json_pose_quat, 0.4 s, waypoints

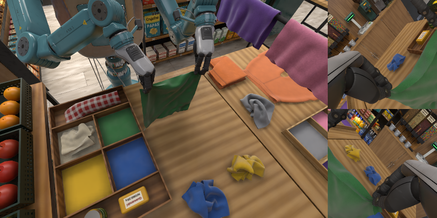R 593 25 1014, 16 4 -99, 95 25 16, 0, tips 15 39 125, 21 47 125, 4 46 125. L 592 215 1018, 17 -5 -98, -94 30 -18, 0, tips 12 -40 124, 21 -47 125, 5 -49 124. Base. Camera 889 -71 1379, -47 26 -85, 42 91 4
{"right": {"position": [0.593, 0.025, 1.014], "rotation": [0.052, 0.608, 0.789, 0.064], "gripper": 0.000, "thumb": [0.015, 0.039, 0.125], "index": [0.021, 0.047, 0.125], "middle": [0.004, 0.046, 0.125]}, "left": {"position": [0.592, 0.215, 1.018], "rotation": [0.054, -0.585, 0.806, -0.072], "gripper": 0.000, "thumb": [0.012, -0.040, 0.124], "index": [0.021, -0.047, 0.125], "middle": [0.005, -0.049, 0.124]}, "base": [0.000, 0.000, 0.000]}

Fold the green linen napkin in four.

{"right": {"position": [0.593, 0.042, 1.010], "rotation": [0.053, 0.608, 0.789, 0.068], "thumb": [0.018, 0.066, 0.112], "index": [0.019, 0.031, 0.116], "middle": [0.005, 0.038, 0.121]}, "left": {"position": [0.594, 0.237, 1.017], "thumb": [0.019, -0.066, 0.113], "index": [0.019, -0.031, 0.117], "middle": [0.005, -0.042, 0.121]}}
